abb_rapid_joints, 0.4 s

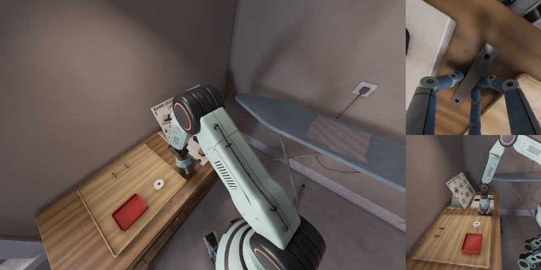R joints -15 47 106 -22 21 -79, 453 100 19, 4 -10 -99, -41 91 -11, 26, tips 0 -30 147, 12 12 142, -12 12 142. Torso joints 282. Base. Camera 43 177 790, 60 -27 -75, -42 -91 0
MoveAbsJ [-14.6,46.5,105.6,-22.3,21.0,-78.7], vmax, fine, tool0;
g_MoveTo 26.4;
Set_thumb [0.0,-29.5,146.6];
Set_index [11.6,12.3,141.9];
Set_middle [-12.0,12.2,142.1];
Set_torso [282.3];
Set_base [0.0,0.0,0.0];

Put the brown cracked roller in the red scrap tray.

g_MoveTo 46.7;
Set_thumb [0.0,-31.5,146.6];
Set_index [27.0,16.0,146.2];
Set_middle [-27.0,15.8,146.6];
Set_base [-0.1,0.0,0.0];
